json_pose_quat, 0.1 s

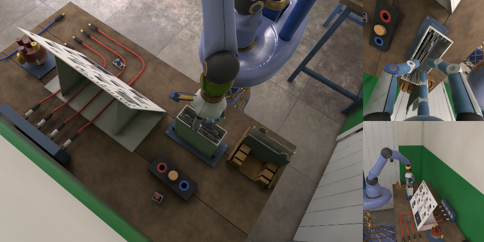R 444 103 957, 3 1 -100, -100 0 -3, 20, tips 0 -18 147, 15 9 147, -16 9 147. Base. Camera 758 193 1629, -37 -19 -91, -58 81 7
{"arm": {"position": [0.444, 0.103, 0.957], "rotation": [0.015, -0.709, 0.705, -0.005], "gripper": 0.020, "thumb": [0.000, -0.018, 0.147], "index": [0.015, 0.009, 0.147], "middle": [-0.016, 0.009, 0.147]}, "base": [0.000, 0.000, 0.000]}

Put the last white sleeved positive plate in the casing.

{"arm": {"position": [0.444, 0.103, 0.965], "gripper": 0.021, "thumb": [0.000, -0.019, 0.147], "index": [0.015, 0.009, 0.146]}}
